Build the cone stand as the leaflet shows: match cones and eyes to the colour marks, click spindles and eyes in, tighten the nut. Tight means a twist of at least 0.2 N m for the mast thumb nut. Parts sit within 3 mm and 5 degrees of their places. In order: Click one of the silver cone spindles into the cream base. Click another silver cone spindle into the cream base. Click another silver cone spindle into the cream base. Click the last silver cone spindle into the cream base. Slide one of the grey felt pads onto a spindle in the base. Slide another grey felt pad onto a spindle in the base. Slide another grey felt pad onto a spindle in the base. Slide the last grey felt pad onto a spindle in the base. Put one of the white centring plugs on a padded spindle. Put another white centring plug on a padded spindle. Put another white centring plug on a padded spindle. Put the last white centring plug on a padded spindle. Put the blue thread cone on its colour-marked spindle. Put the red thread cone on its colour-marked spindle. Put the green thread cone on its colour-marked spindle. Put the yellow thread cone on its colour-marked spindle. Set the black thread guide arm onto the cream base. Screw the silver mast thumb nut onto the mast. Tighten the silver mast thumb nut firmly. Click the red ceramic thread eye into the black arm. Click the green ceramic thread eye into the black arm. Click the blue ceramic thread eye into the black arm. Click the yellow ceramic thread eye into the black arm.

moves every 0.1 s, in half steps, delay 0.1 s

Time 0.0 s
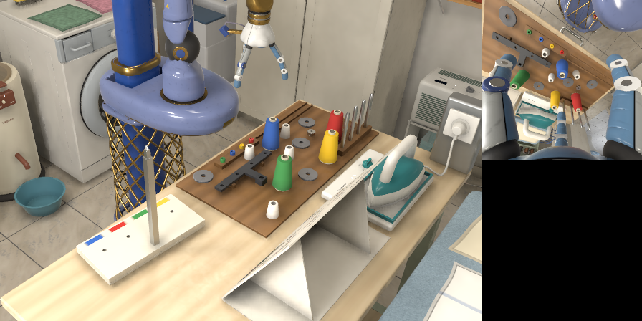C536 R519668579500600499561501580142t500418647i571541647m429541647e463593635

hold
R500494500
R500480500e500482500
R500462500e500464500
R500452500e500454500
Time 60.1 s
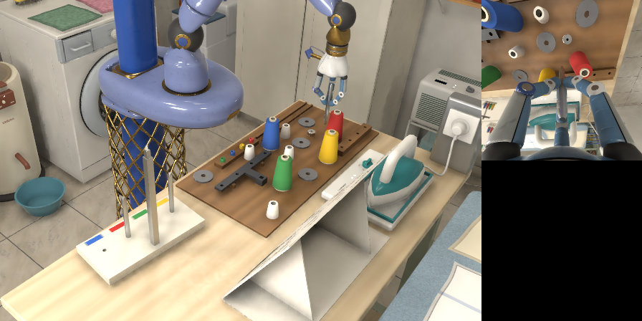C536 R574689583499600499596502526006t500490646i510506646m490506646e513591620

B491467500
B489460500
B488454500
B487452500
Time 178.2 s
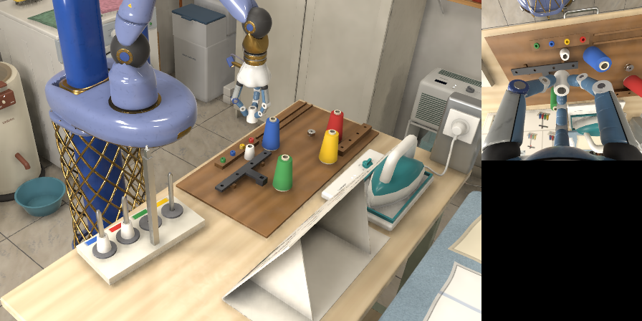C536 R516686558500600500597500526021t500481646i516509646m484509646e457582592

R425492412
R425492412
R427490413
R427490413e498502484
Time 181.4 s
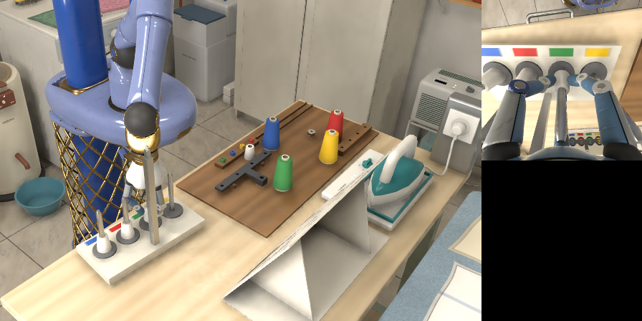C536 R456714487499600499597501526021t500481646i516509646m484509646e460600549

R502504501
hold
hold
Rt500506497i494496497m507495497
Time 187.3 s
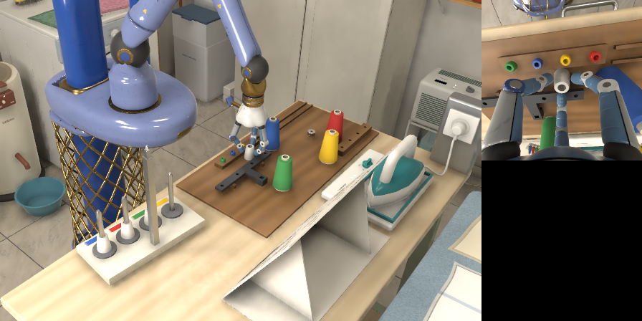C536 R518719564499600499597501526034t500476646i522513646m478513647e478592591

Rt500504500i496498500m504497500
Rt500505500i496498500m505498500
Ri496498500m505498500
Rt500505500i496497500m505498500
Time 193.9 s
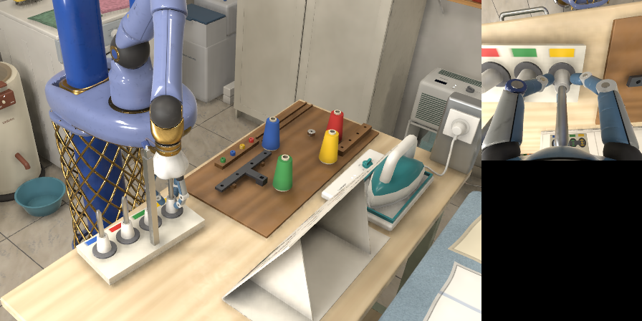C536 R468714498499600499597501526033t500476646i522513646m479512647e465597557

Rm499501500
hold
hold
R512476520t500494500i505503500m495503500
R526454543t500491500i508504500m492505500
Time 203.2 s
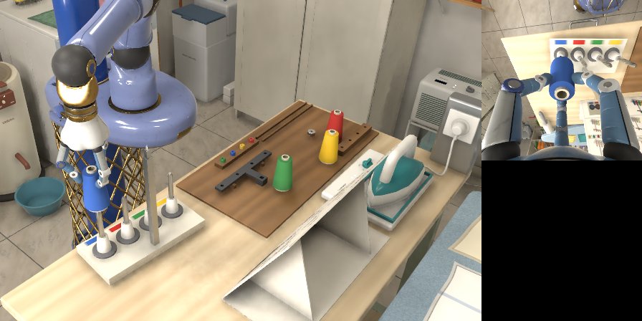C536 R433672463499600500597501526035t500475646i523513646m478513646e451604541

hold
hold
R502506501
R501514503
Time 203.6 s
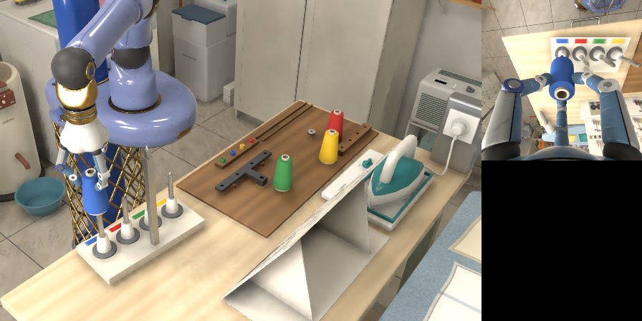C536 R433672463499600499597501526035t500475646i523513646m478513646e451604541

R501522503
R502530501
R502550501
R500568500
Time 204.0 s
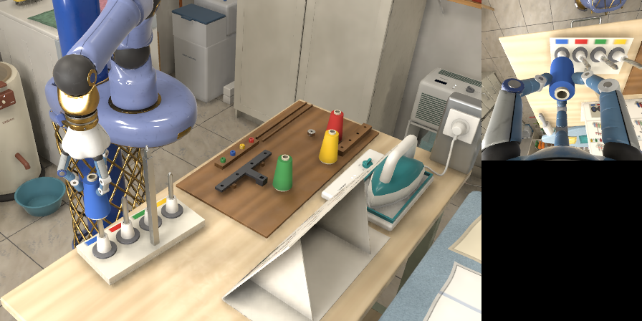C536 R433677463499600499597501526035t500475646i523513646m478513646e451604541

R500580500i486495495m514494494
R502580501
R503570503
R501558503e511518487
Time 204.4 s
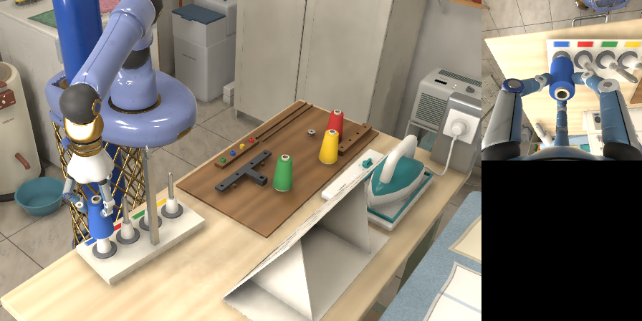C536 R433693463499600499597501526035t500475646i523513646m478513646e453608538

R500544500
R502530501
R501514503
R501504503
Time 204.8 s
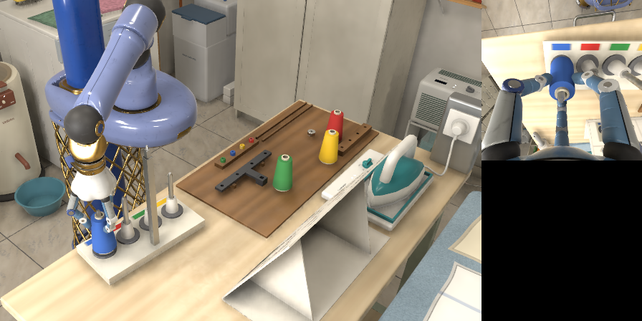C536 R433703463499600499597501526035t500475646i523513646m478513646e454611536

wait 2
Rt500505499i493497498m508497498
Rt500501500i499500500m501500500
Rt500499500i501501500m499500500
Rt500498500i501501500m499501500
Ri502501500m499501500
Rt500498500i502502500m498502500
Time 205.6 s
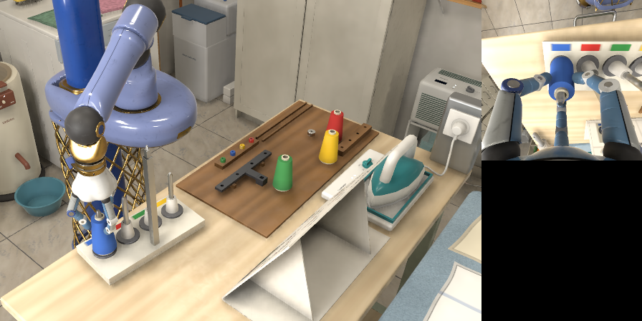C536 R433703464499600499597501526039t500473646i524514646m476513647e454611536

Rt500493500i506503500m493505500
Rt500491500m494504500
Rt500494500
Rt500498500
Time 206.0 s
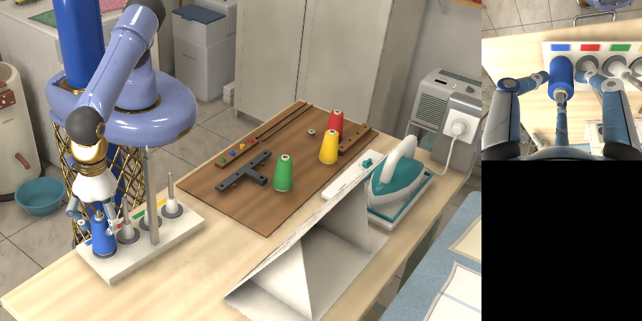C536 R434703464499600499597501526050t500467646i528516646m471517647e454611536

hold
hold
R502464501
R504428506t500499500i501501500
R509410527
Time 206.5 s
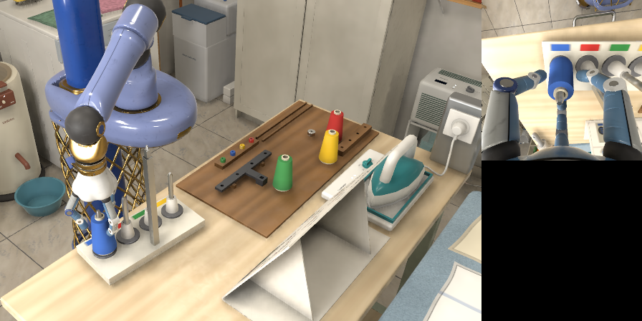C536 R434701464499600499597501526054t500465646i530517646m469518647e454610537

R514418551
R524444576e514440574
R535472596
R548494603
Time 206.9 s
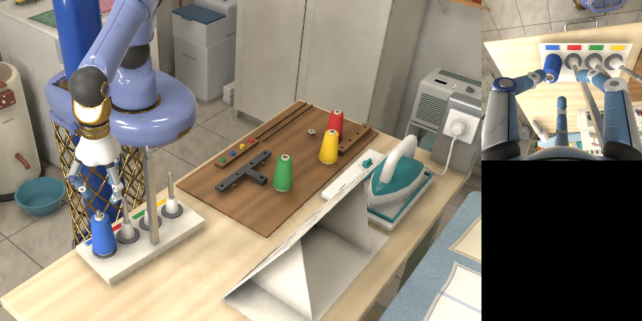C536 R437685473499600498597501526056t500464646i531518646m469518647e455598548

R558504598
R569506592
R578506585
R584504576e506480561
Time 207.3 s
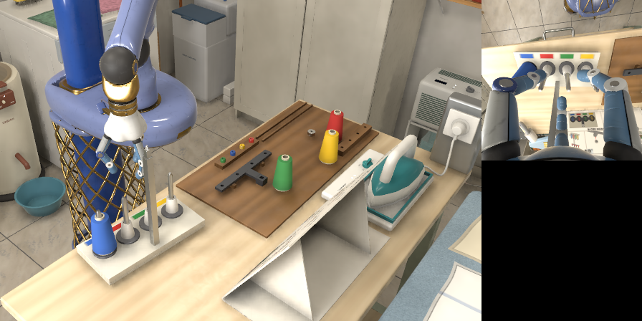C536 R448685493499600498597502526056t500464646i531518646m469518647e456588567

R589502570e507486552
R592502567e506488545
R588504565
R590506566
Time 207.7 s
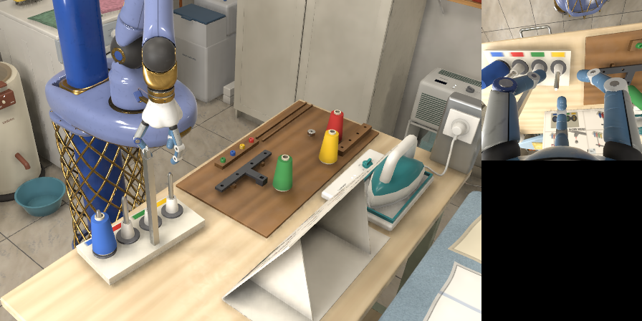C536 R467685508499600498597502526056t500464646i531518646m469518647e456584578

R589506563
R592506562
R595506565
R594504567
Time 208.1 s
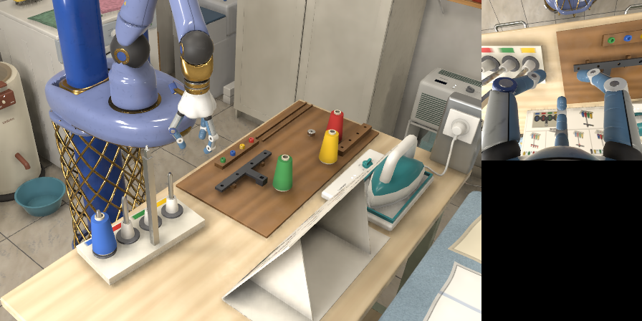C536 R486687522498600499597502526056t500464646i531518646m469518647e458583585

R590502566
R591502564e531508525
R591502564e537512525
R595502565e537514525
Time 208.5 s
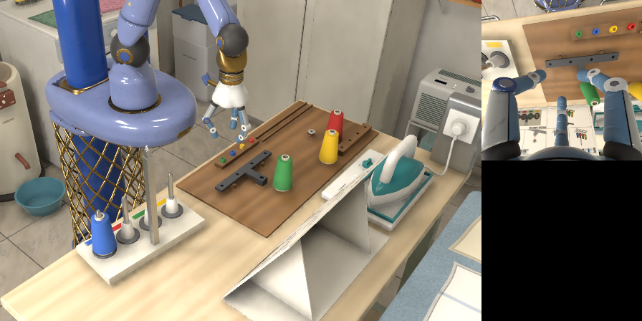C536 R505687536498600499597502526056t500464646i531518646m469518647e463584590

R592502567e538516524
R593504569e540520524
R594504572e542522525
R591504568e542526525
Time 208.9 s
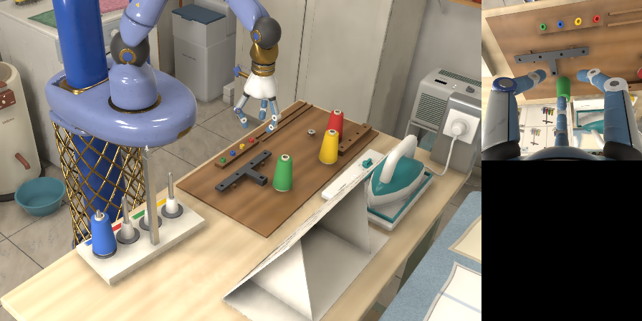C536 R525688550498600499597502526056t500464646i531518646m469518647e471588596

R590502566e544528524
R590502566e547532523
R591502564e548536521
R592504567e549542522
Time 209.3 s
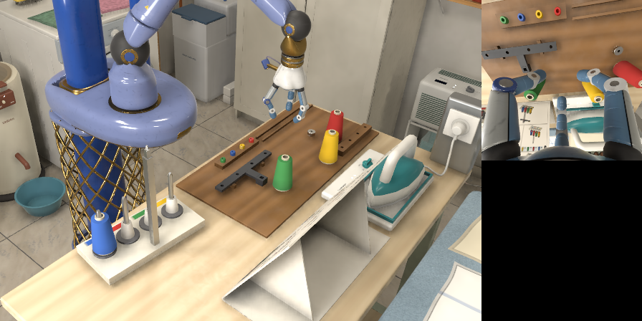C536 R544688564498600499597502526056t500464646i531518646m469518647e481594601

R592506567
R592508567
R593508565
R593508565
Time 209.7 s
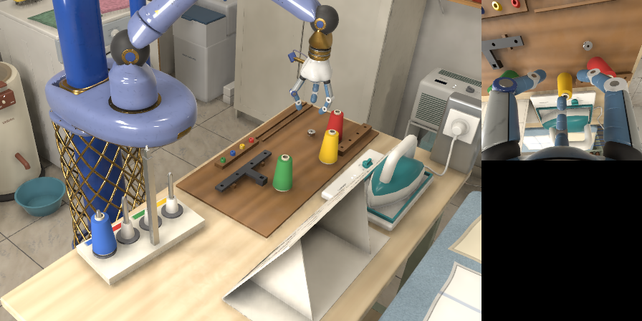C536 R564689578498600499597502526056t500464646i531518646m469518647e492604605

R592508562
R571522548
R550534533
R526526517
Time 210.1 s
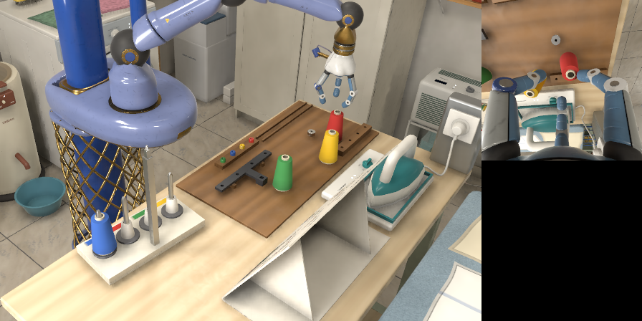C536 R581692591498600499597503526056t500464646i531518646m469518647e504620606

hold
hold
hold
hold
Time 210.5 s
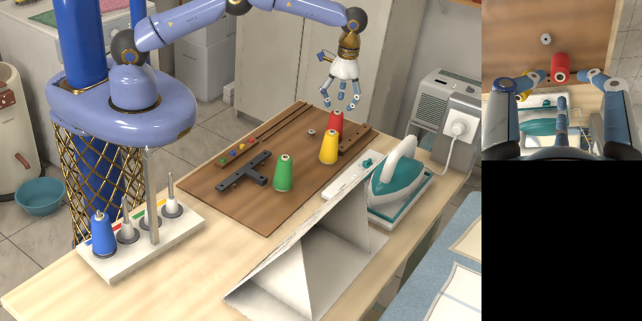C536 R585696593499600499597502526056t500464646i531518646m469518647e506624606

hold
R500514496
R500532494
R500548496
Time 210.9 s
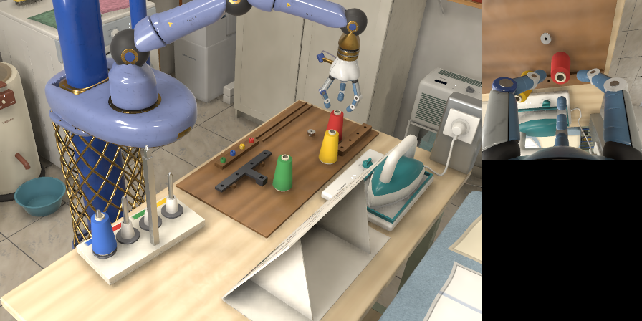C536 R585698592499600499597501526056t500464646i531518646m469518647e506624606

R499552497
R498544499
R499530497e503510510
R498516499
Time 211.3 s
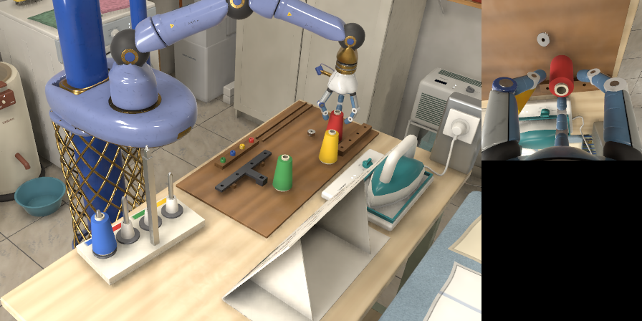C536 R585707592499600499597502526056t500464646i531518646m469518647e508627606

hold
hold
Rt500502500i498499500m503498499
Rt500504500i496498500m505497499
Rt500504500m505497500
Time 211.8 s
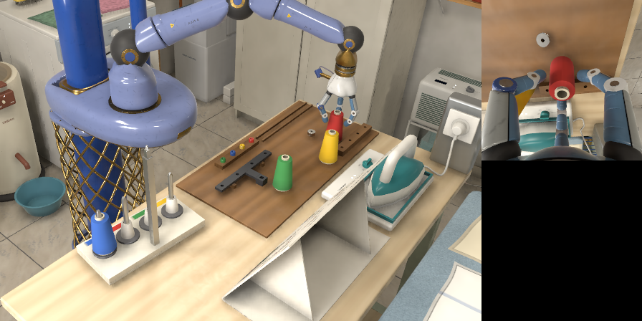C536 R585709592499600499597501526055t500464646i531518646m470518647e508628607

Rt500504500i496498500
Rt500504500i496498500m504498500
Rt500504500i496498500m504497500
Rt500504500i496498500m504497500
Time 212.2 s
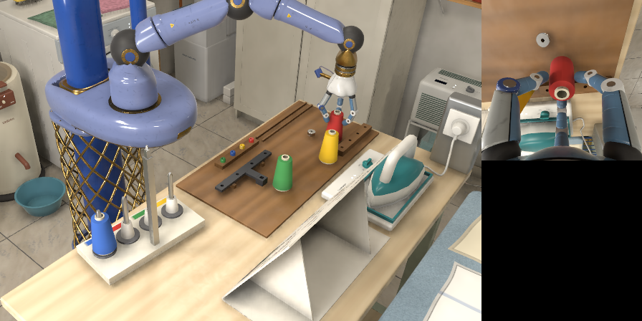C536 R585709592499600499597501526045t500469646i526515646m475515647e508628607

Rt500504500i497498500m504498500
Rt500504500i499499500m501500500
Rt500502499i497498499m503498498
Rt500505498i492495497m509495496
Rt500509496i487492494m514492493
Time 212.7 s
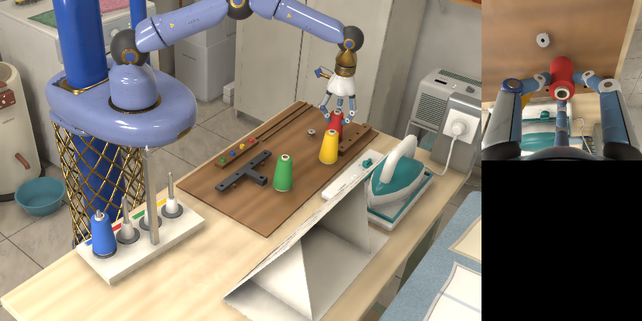C536 R585708592499600499597501526038t500473646i524514647m478513647e508628607

Rt500510496i486492494m514492494
R500496500
R500492500
R500486500
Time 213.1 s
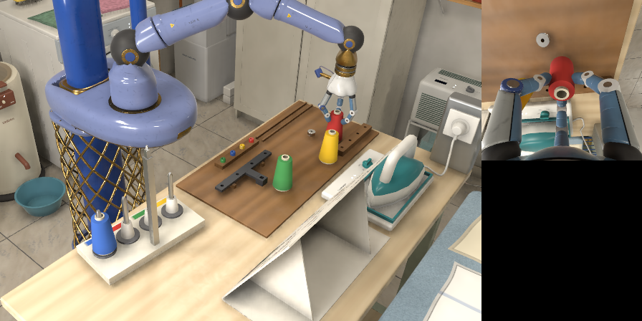C536 R585708592499600499597501526036t500473646i523513646m479512646e508628607

R500482500
R500474500
R498468499
R498476499
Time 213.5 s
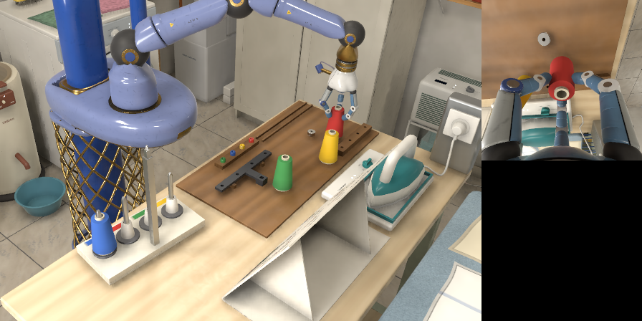C536 R585704592499600499597501526036t500473646i523513646m479512646e507626607

hold
hold
hold
R481476488
R458456475
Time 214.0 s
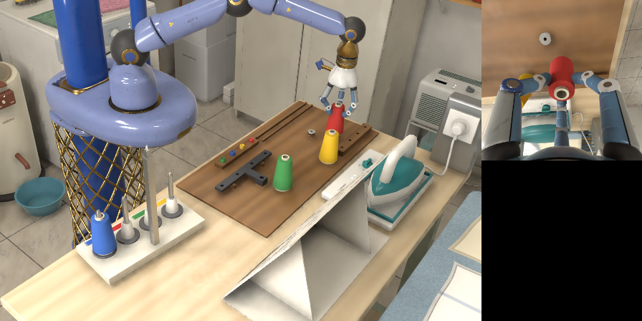C536 R585702592499600499597501526036t500473646i523513646m479512646e507625606

R429456457
R410472445
R401478439
R402478438
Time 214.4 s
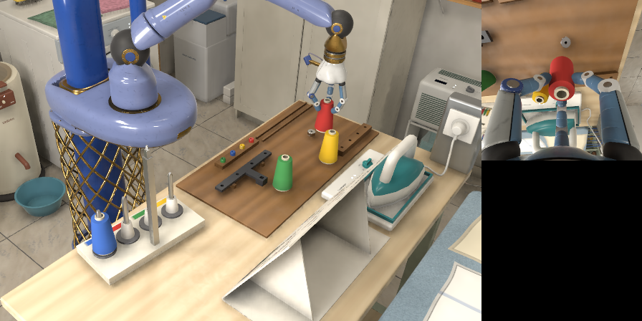C536 R574695585500600499597501526036t500473646i523513646m479512646e498610606

R404476438i486494495m512492495e442442488
R401474439e440446489
R398474442
R399476441
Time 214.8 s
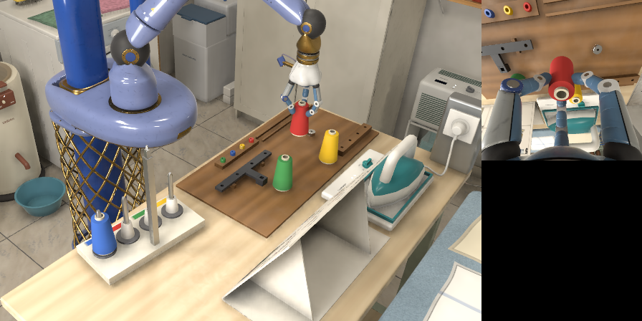C536 R551690571500600499597500526036t500473646i522513646m478512646e484596603

R401478439
R406478439
R403478440
R401478441i489493495m514492494
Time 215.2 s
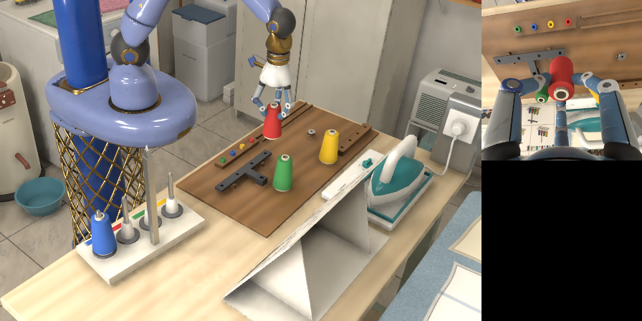C536 R531686559500600499597500526035t500473646i521514646m478512646e470587599

R401478441
R401478439
R402478438
R400476437
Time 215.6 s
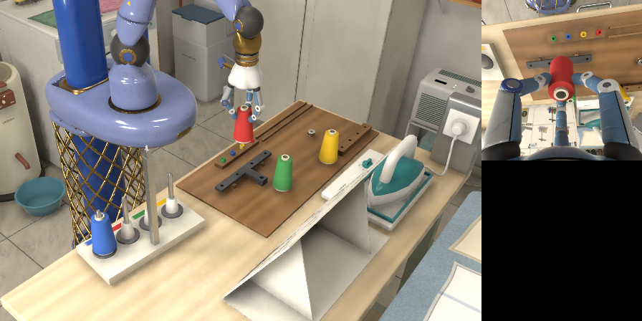C536 R510681547500600499597500526035t500473646i522513646m478512646e456581594

R401474435
R403474436
R402476438
R400478439
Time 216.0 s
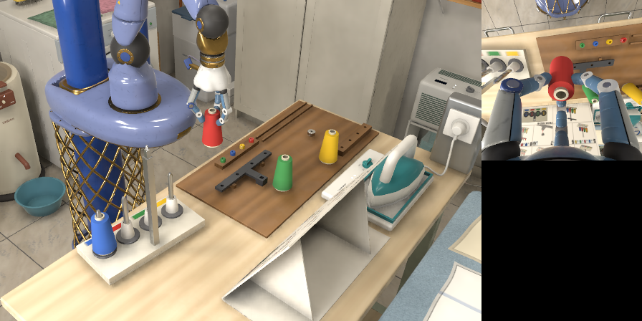C536 R490676534500600499597500526035t500473646i522513646m478512646e445579591

R401478439
R405478436
R406480433e514502486
R408480429
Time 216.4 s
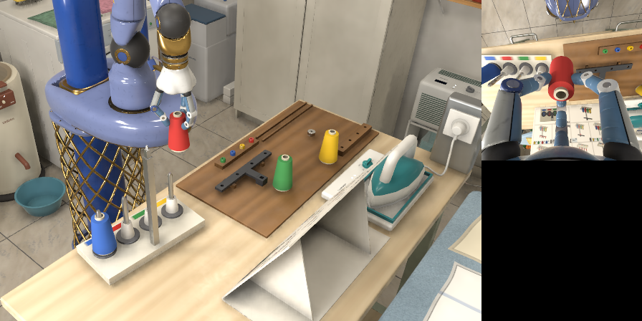C536 R469672522500600500597500526035t500473646i522513646m478512646e440578589

R417480422
R427482413
R444488403
R457494392
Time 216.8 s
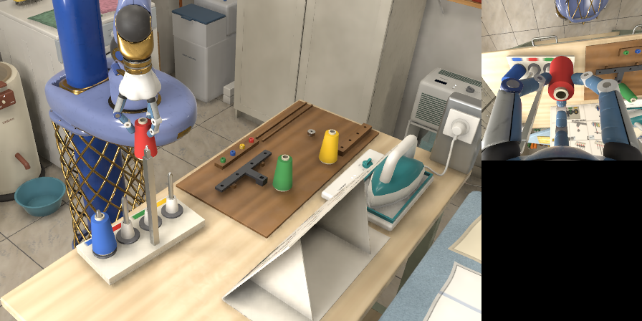C536 R451668506500600500597500526035t500473646i522513646m478512646e449581582

R476498387
R488502388
R495520410e522556416
R499532437
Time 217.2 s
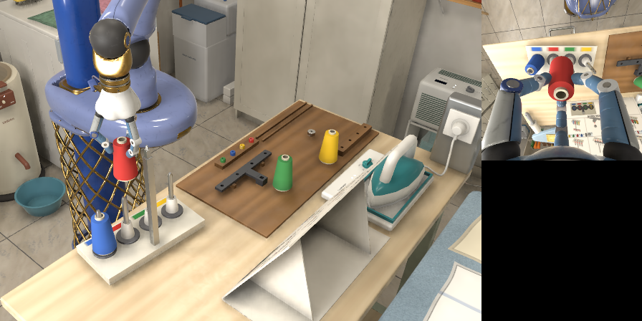C536 R445667483499600500597501526035t500473646i522513646m478512646e458591560

R502524468
R502508490
R500500500
hold
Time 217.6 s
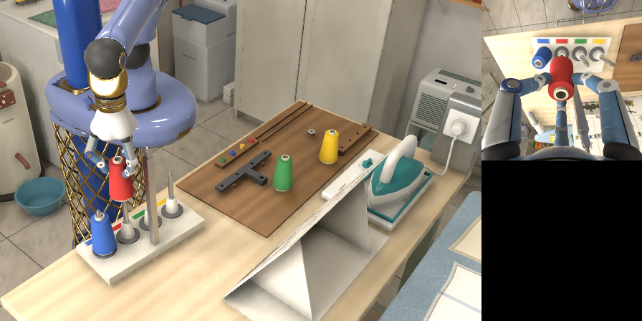C536 R445672475499600500597501526035t500473646i522513646m478512646e460598552

hold
R502506501
R502514501
R503522499
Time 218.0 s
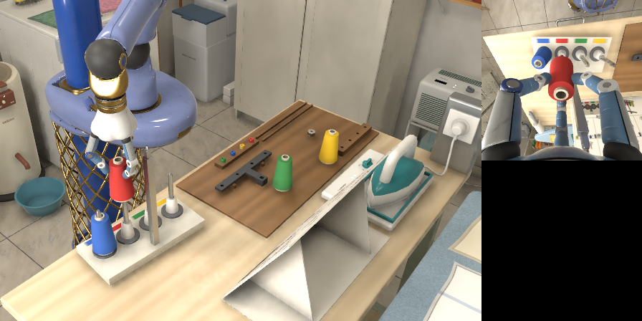C536 R445673475499600499597501526035t500473646i522513646m478512646e460598553

R502530501
R499548502
R497564503
R497578501
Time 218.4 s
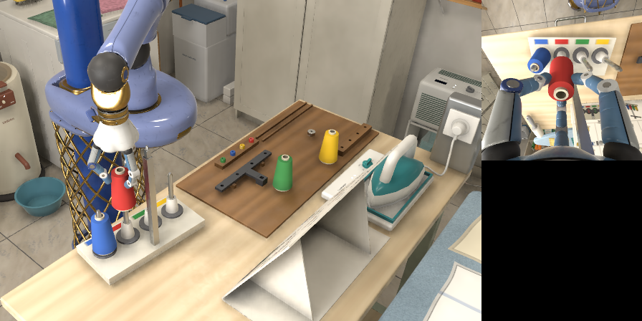C536 R445681475499600499597501526035t500473646i522513646m478512646e461599551

R501580503e516522481
R503574503e518524481
R502562501
R500544500
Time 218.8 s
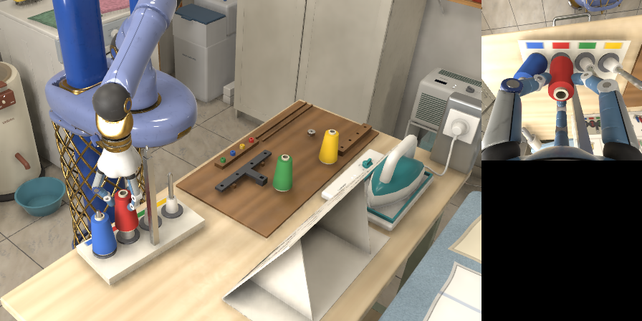C536 R445698475499600499597501526035t500473646i522513646m478512646e463603547

R499530502
R500514500
R500504500
hold
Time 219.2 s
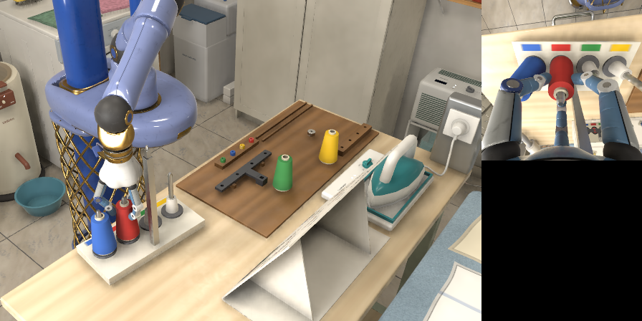C536 R445703475499600499597501526035t500473646i522513646m478512646e464606545

hold
Rt500507498i491495497m510493496
Rt500503499i497498499m504498499
Rt500499500i501500500m499500500
Rt500499500i501501500m499501500
Rt500498500i501501500m498501500
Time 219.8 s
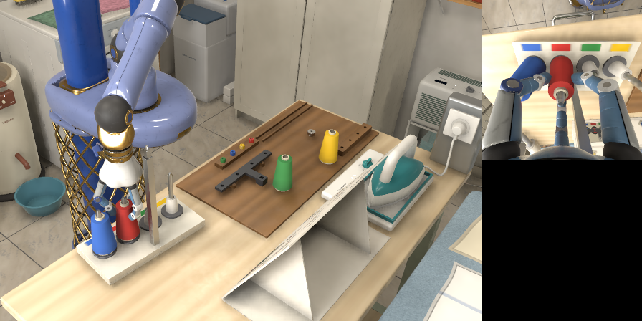C536 R445703475499600499597501526038t500472646i523513646m477513647e464605545

Rt500498500i502501500m498501500
Rt500494500i506503500m494504500
Ri507504500
Ri505503500m495503500
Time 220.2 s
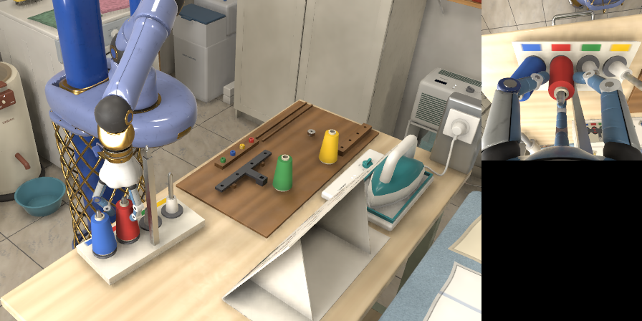C536 R445703475499600499597501526046t500468646i526515646m473515647e464605545

hold
hold
hold
R498468499
R498432499t500498500i501501500m499501500
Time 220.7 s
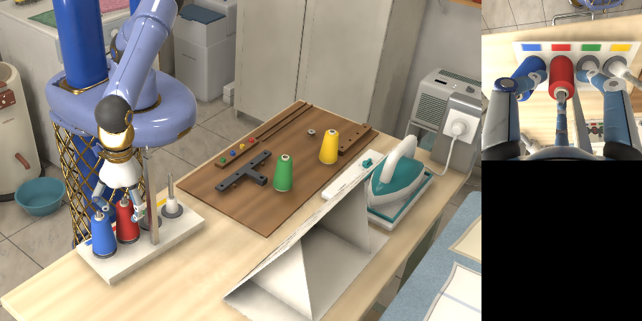C536 R445703475499600499597501526053t500466646i530517646m470517647e464605545

R490408509
R483412526e486462540
R489444549i501500500
R507482569
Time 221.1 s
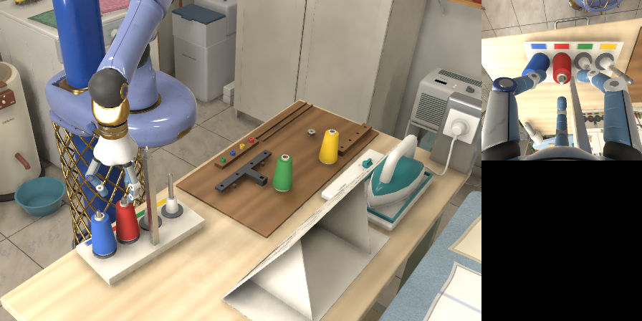C536 R443687477499600498597501526056t500464646i531518646m469518647e461599552

R542502573
R576508564
R596508555e527486552
R597504549e528492543
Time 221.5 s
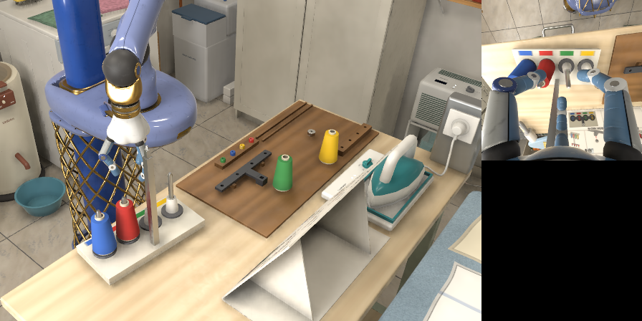C536 R451685491499600498597501526056t500464646i531518646m469518647e462591565

R597504547e525494540
R597506547e524498537
R596508545
R597506543
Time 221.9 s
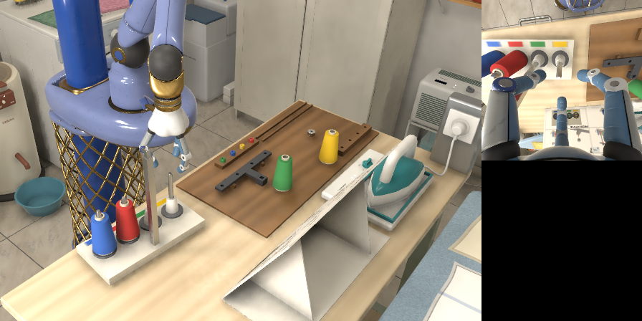C536 R471686501498600499597502526056t500464646i531518646m469518647e467590574

R599506543
R598506545
R601506544e535512527
R600504542e537516525
